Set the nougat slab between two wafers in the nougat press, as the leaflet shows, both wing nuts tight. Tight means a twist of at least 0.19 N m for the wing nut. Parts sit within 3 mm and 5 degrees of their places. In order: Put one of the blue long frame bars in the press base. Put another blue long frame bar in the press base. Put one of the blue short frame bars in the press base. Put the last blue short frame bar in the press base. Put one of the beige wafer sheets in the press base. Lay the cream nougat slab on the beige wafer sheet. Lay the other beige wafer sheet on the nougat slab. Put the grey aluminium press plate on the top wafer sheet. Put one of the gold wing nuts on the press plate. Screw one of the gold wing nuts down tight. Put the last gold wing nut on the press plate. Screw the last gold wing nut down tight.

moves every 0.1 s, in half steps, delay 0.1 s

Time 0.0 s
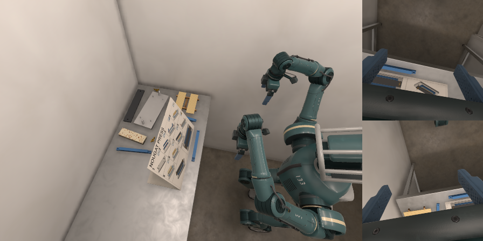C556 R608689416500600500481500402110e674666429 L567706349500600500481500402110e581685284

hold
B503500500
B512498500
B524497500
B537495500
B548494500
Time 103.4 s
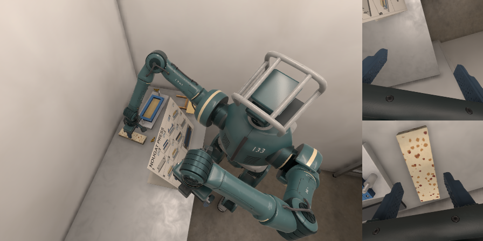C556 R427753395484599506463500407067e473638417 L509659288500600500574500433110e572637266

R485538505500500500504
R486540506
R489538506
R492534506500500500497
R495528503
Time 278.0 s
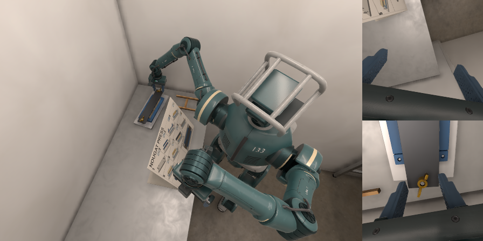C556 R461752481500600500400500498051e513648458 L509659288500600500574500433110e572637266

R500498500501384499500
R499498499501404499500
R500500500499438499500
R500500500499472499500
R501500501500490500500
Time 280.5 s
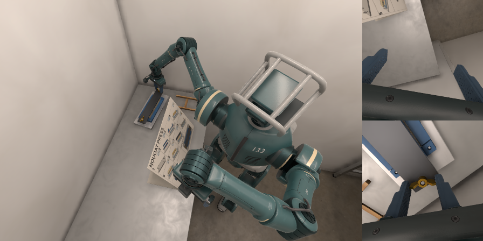C556 R461751481500600500436500577041e505643453 L509659288500600500574500433110e572637266

R499504501500544500500
R499504501501530499500
R499504501501522499500
R500504500500520500500
R500502500501520501500
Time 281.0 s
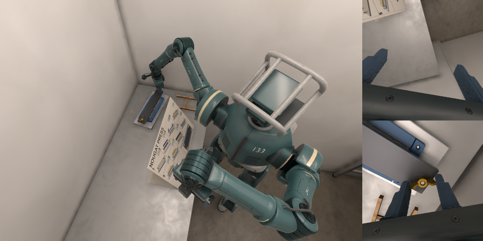C556 R461751481500600500461500592041e502642451 L509659288500600500574500433110e572637266

R500502500501518501500
R500502500500518500500
R497502500500520500500
R497502500500520500500
R497504500500520500500
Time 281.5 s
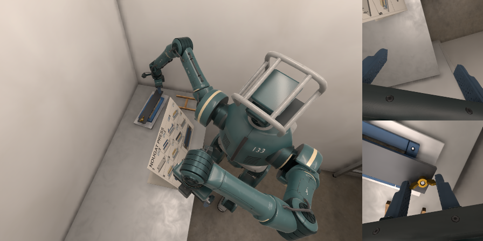C556 R461751481500600500478500597041e500641450 L509659288500600500574500433110e572637266

R499504499500520500500
R499504499500520500500
R499502499500518500500
R499502499500518500500
R499502499500520500500
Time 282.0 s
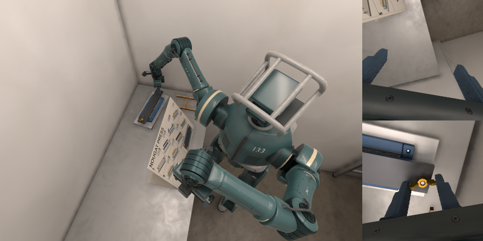C556 R460752481500600500497500600041e499641449 L509659288500600500574500433110e572637266

R499502499500520500500
R497502500500520500500
R497504500500520500500
R497504500500520500500
R497504500500520500500
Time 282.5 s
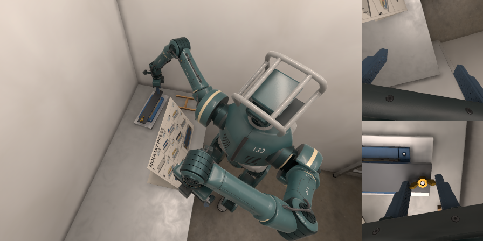C556 R460752481500600500514500599041e497641447 L509659288500600500574500433110e572637266

R497504500500520500500
R497504500500520500500
R497504500500520500500
R499504501501520501500
R499504501501520501500
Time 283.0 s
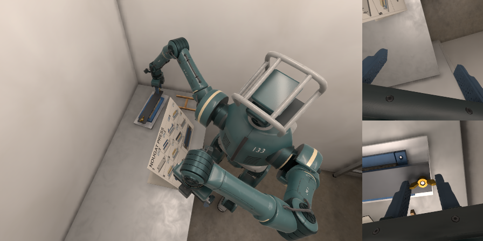C556 R460752481500600500530500595041e496640446 L509659288500600500574500433110e572637266

R499504501500522500500
R499504501500522500500
R500502500500520500500
R500502500500516500500
R500502500500512500500
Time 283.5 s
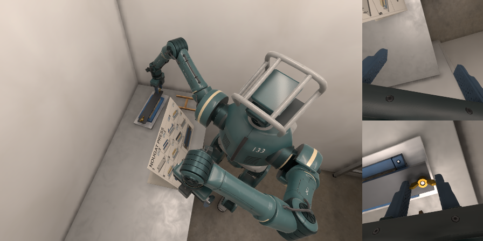C556 R460752481500600500545500589041e495640445 L509659288500600500574500433110e572637266

R500502500500510500500
R500502500500508500500
R500502500500508500500
R500502500500508500500
R500502500500508500500
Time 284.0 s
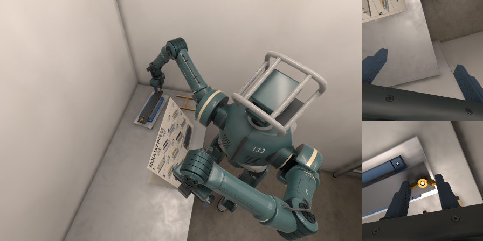C556 R460752481500600500552500586041e494640445 L509659288500600500574500433110e572637266

R500502500500508500500
R500502500500506500500
R500502500500506500500
R500502500500508500500
R500502500500508500500
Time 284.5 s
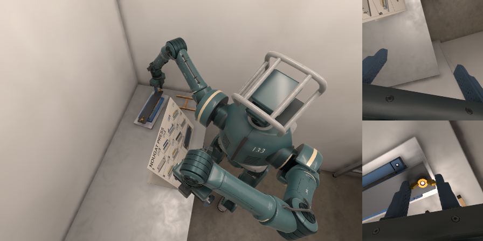C556 R460752481500600500556500583041e494640444 L509659288500600500574500433110e572637266

R500502500500512500500
R500502500500516500500
R500502500500520500500
R500502500500520500500
R500502500500516500500
